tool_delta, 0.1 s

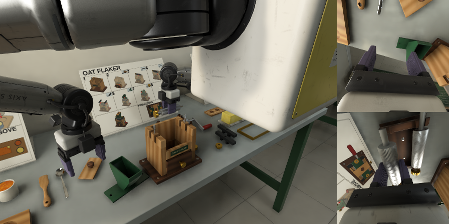R 1 416 848, 0 100 0, 56 0 -83, 30. L -223 362 427, 0 100 0, 70 0 72, 75. Base. Camera 1349, 0 45 89, 100 1 0

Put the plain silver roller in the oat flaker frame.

R493507464502500500470 L500500500 B500500500
